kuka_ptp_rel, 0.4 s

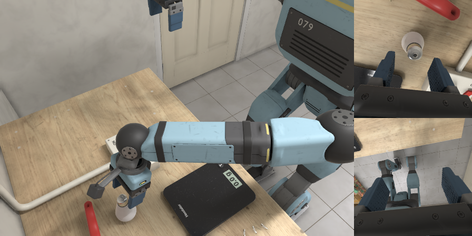R joints 95 46 -70 107 -79 112 -116, 534 -251 356, 0 0 -100, 0 -100 0, 94. L joints 89 1 -100 41 -94 73 -131, 831 38 113, 25 3 -97, 12 -99 0, 60. Torso joints 306. Camera 904 383 750, -36 -56 -74, -84 55 -1

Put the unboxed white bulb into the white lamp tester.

R: PTP_REL {A1 0.01, A2 -0.05, A3 -0.01, A4 -0.01, A5 0.00, A6 0.02, A7 0.04}
L: PTP_REL {A1 -1.60, A2 -2.33, A3 0.00, A4 -5.72, A5 -0.03, A6 -1.47, A7 -3.14}
L: GRIP(63.0)
